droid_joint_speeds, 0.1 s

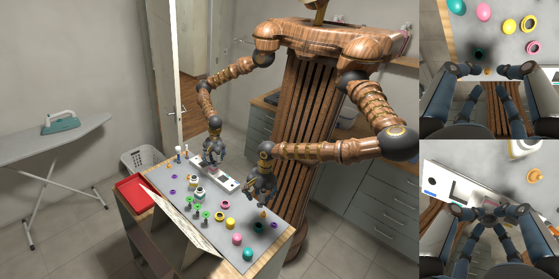R joints 72 58 -117 125 -131 90 -10, 460 -232 123, 0 0 -100, -32 -95 0, 34, tips 0 -26 178, 28 0 178, 0 27 178, -27 0 178. L joints 43 89 -120 119 -107 65 36, 538 160 193, 0 0 -100, 71 -71 0, 50, tips 0 35 179, 35 0 179, 0 -35 179, -35 0 179. Torso joints 561. Base. Camera 1236 554 1058, -56 -60 -57, -74 67 2

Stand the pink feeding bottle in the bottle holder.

[0.00, -0.01, -0.04, -0.03, -0.03, -0.03, 0.00, 0.90, 0.000, 0.000, 0.000, 0.000, 0.000, 0.000, 0.000, 0.000, 0.000, 0.000, 0.000, 0.000, 0.00, 0.00, 0.00, 0.00, 0.00, 0.00, 0.00, 0.74, 0.000, 0.000, 0.000, 0.000, 0.000, 0.000, 0.000, 0.000, 0.000, 0.000, 0.000, 0.000, 0.000, 0.000, 0.000, 0.00]
